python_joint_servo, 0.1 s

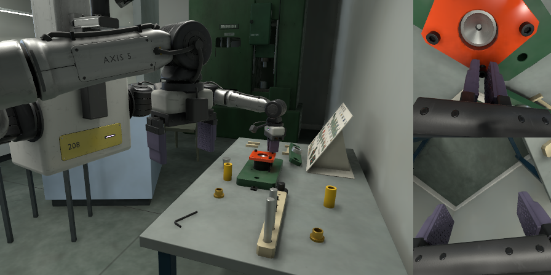R joints 107 33 -87 99 106 -100 85, 504 -125 1138, 0 0 -100, 30 96 0, 94. L joints 78 86 -85 87 89 -83 42, 421 632 930, 0 0 -100, -65 76 0, 12. Torso joints 292. Base. Camera 791 -517 1288, -50 82 -26, 85 52 1
right.servo_j([1.863, 0.572, -1.512, 1.731, 1.850, -1.742, 1.492])
right.gripper.move(0.094)
left.servo_j([1.367, 1.498, -1.482, 1.517, 1.558, -1.456, 0.725])
left.gripper.move(0.012)
torso.move(0.292)
base.move(0.000, 0.000, 0.000)

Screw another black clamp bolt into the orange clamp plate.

right.servo_j([1.864, 0.572, -1.512, 1.731, 1.850, -1.742, 1.491])
left.servo_j([1.360, 1.495, -1.486, 1.513, 1.560, -1.448, 0.724])
left.gripper.move(0.000)
